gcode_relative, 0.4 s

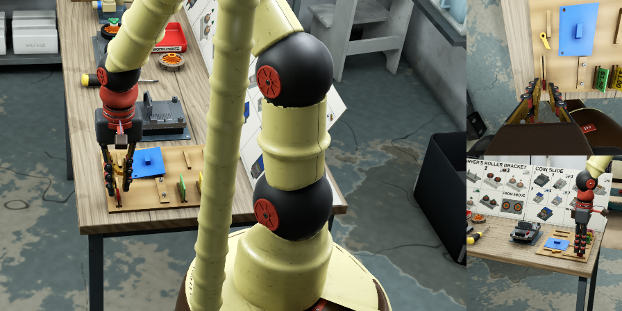R 489 88 57, 0 0 -100, -34 -94 0, 18. Base. Camera -681 656 1113, 65 -48 -60, -53 -84 10

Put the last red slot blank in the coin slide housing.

G91 G1 X0.4 Y0.4 Z-12.5
